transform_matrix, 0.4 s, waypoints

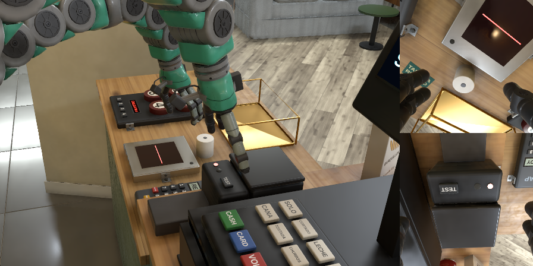R 610 -184 318, 21 -11 -97, 46 89 0, 126, tips 0 -75 146, 12 74 147, -12 74 147. L 824 180 165, 21 -7 -98, -7 99 -8, 84, tips 0 51 146, 12 -49 147, -12 -49 147. Camera 42 -686 771, 61 62 -50, 72 -69 2
right matrix: -0.864 0.457 0.211 0.610 0.442 0.890 -0.113 -0.184 -0.239 -0.005 -0.971 0.318; gripper: 0.126; thumb: 0.000 -0.075 0.146; index: 0.012 0.074 0.147; middle: -0.012 0.074 0.147
left matrix: -0.976 -0.066 0.205 0.824 -0.081 0.994 -0.067 0.180 -0.200 -0.082 -0.976 0.165; gripper: 0.084; thumb: 0.000 0.051 0.146; index: 0.012 -0.049 0.147; middle: -0.012 -0.049 0.147

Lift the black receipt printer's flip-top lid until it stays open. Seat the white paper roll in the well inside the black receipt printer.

right matrix: -0.864 0.456 0.212 0.610 0.442 0.890 -0.112 -0.184 -0.240 -0.003 -0.971 0.318
left matrix: -0.928 0.278 0.250 0.871 0.269 0.961 -0.070 0.188 -0.260 0.002 -0.966 0.124; thumb: 0.000 0.052 0.146; index: 0.012 -0.050 0.147; middle: -0.012 -0.050 0.147
